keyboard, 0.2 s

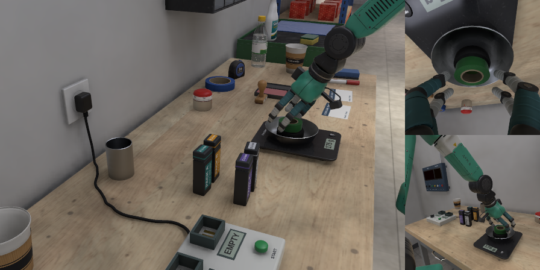R 229 413 943, -38 88 30, -62 -1 -78, 79, tips 18 -47 147, 18 48 147, -18 46 146, -18 -46 146. Camera 484, 1 44 90, 100 -1 0

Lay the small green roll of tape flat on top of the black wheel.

> d1 r21 s1 x1
